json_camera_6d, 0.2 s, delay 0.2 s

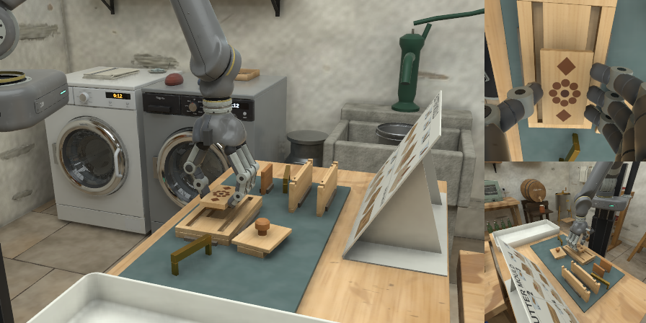R -46 64 1116, 3 95 31, 94 8 -33, 53, tips 0 -39 176, 30 37 178, 0 37 178, -30 37 178. Base. Camera 502, -1 -95 -32
{"arm": {"position": [-0.046, 0.064, 1.116], "rotation": [0.340, -0.300, 0.891, 0.940, 0.080, -0.331], "gripper": 0.053, "thumb": [0.000, -0.039, 0.176], "index": [0.030, 0.037, 0.178], "middle": [0.000, 0.037, 0.178], "ring": [-0.030, 0.037, 0.178]}, "base": [0.000, 0.000, 0.000]}

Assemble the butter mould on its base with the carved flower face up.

{"arm": {"position": [-0.045, 0.075, 1.125], "rotation": [0.346, -0.306, 0.887, 0.938, 0.086, -0.336], "gripper": 0.038, "thumb": [0.000, -0.026, 0.172], "index": [0.030, 0.029, 0.177], "middle": [0.000, 0.029, 0.177], "ring": [-0.030, 0.029, 0.177]}, "base": [0.000, 0.000, 0.000]}
